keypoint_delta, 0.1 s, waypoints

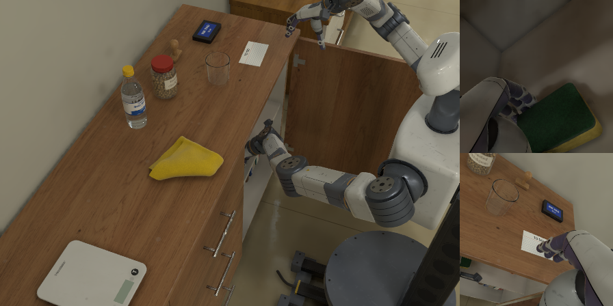R 226 992 1332, 0 100 0, -82 0 57, 96, tips 15 -12 123, 21 106 124, 4 106 125, -13 107 122, -28 104 102. L 10 1533 1301, -15 99 4, 97 15 -21, 56, tips 15 -11 125, 21 -82 126, 4 -83 126, -13 -79 123, -28 -79 110. Base. Camera 1987, 0 75 66, 100 0 0

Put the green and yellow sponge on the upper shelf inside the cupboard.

R500500500 L501501500525503494475496506t500514499i500486499m500486499r501484499l500484497 B500500500
